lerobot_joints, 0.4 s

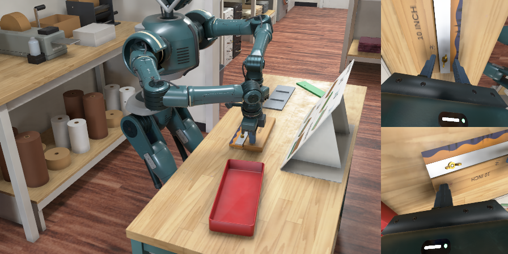R joints 80 49 -81 84 -83 84 -155, 516 -240 38, -4 26 -97, -16 95 26, 0. L joints 99 0 -105 79 -78 77 -20, 443 -71 47, 0 0 -100, -99 11 0, 42. Torso joints 358. Base. Camera 991 -1451 760, -46 76 -46, 86 50 -3
{"right_j1.pos": 80.1, "right_j2.pos": 48.6, "right_j3.pos": -81.3, "right_j4.pos": 83.9, "right_j5.pos": -82.8, "right_j6.pos": 84.1, "right_j7.pos": -155.2, "right_grip.pos": 0, "left_j1.pos": 99.3, "left_j2.pos": 0.0, "left_j3.pos": -105.2, "left_j4.pos": 79.2, "left_j5.pos": -77.7, "left_j6.pos": 77.1, "left_j7.pos": -19.7, "left_grip.pos": 39, "t1.pos": 357.6, "forward.pos": 0.0, "left.pos": 0.0, "turn_left.pos": 0.0}

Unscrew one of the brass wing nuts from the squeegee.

{"right_j1.pos": 80.0, "right_j2.pos": 48.6, "right_j3.pos": -81.5, "right_j4.pos": 83.6, "right_j5.pos": -83.0, "right_j6.pos": 84.0, "right_j7.pos": -155.3, "right_grip.pos": 0, "left_j1.pos": 99.3, "left_j2.pos": -0.1, "left_j3.pos": -105.2, "left_j4.pos": 79.2, "left_j5.pos": -77.7, "left_j6.pos": 77.1, "left_j7.pos": -19.6, "left_grip.pos": 2, "t1.pos": 357.3, "forward.pos": -0.1, "left.pos": 0.0, "turn_left.pos": 0.0}
